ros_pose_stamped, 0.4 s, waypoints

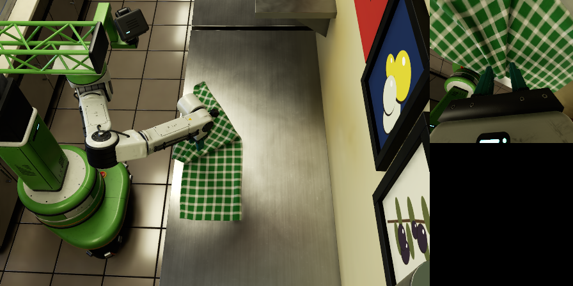R 691 -106 993, 0 1 -100, 69 -73 -1, 36. Camera 870 -967 2339, -7 54 -84, 100 6 -5
pose: {position: {x: 0.6909, y: -0.1060, z: 0.9933}, orientation: {x: -0.929, y: -0.370, z: 0.001, w: 0.003}}
gripper: {position: 0.0357}

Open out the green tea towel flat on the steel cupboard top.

pose: {position: {x: 0.6920, y: -0.1140, z: 0.9916}, orientation: {x: -0.941, y: -0.338, z: -0.002, w: -0.001}}
